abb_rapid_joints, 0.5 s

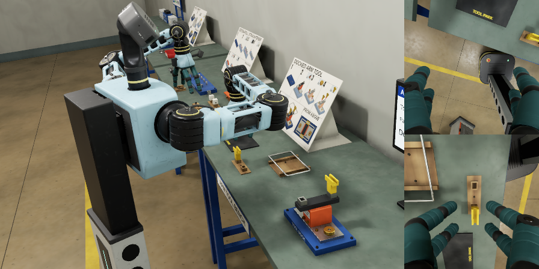R joints 83 6 -82 85 -97 98 97, 430 53 140, -2 -1 -100, -95 31 1, 39, tips 19 -28 131, 19 28 131, -19 28 131, -19 -28 131. L joints 102 77 -76 117 -75 112 -47, 381 329 280, 0 0 -100, 0 -100 0, 112, tips 19 66 131, 19 -66 131, -19 -66 131, -19 66 131. Torso joints 731. Base. Camera -408 -1186 807, 44 80 -40, 85 -52 -12
T_ROB_R: MoveAbsJ [82.9,6.0,-81.8,85.5,-97.0,97.7,96.6], vmax, fine, tool0;
T_ROB_R: g_MoveTo 39.2;
T_ROB_R: Set_thumb [18.6,-27.7,131.3];
T_ROB_R: Set_index [18.6,27.7,131.3];
T_ROB_R: Set_middle [-18.6,27.7,130.8];
T_ROB_R: Set_ring [-18.6,-27.8,130.8];
T_ROB_L: MoveAbsJ [101.8,77.4,-75.8,117.2,-75.4,111.5,-47.1], vmax, fine, tool0;
T_ROB_L: g_MoveTo 111.7;
T_ROB_L: Set_thumb [18.6,66.1,131.0];
T_ROB_L: Set_index [18.6,-66.1,131.0];
T_ROB_L: Set_middle [-18.6,-66.1,131.0];
T_ROB_L: Set_ring [-18.6,66.1,131.0];
Set_torso [731.3];
Set_base [0.0,0.0,0.0];

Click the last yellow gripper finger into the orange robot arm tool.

T_ROB_R: MoveAbsJ [79.6,-2.6,-85.9,76.4,-101.4,91.6,95.9], vmax, fine, tool0;
T_ROB_R: g_MoveTo 39.4;
T_ROB_R: Set_thumb [18.6,-28.0,131.2];
T_ROB_R: Set_index [18.6,28.2,131.0];
T_ROB_R: Set_middle [-18.6,27.8,130.8];
T_ROB_R: Set_ring [-18.6,-28.3,130.9];
T_ROB_L: MoveAbsJ [101.8,77.3,-75.8,117.2,-75.3,111.5,-47.0], vmax, fine, tool0;
Set_base [0.0,0.1,0.0];
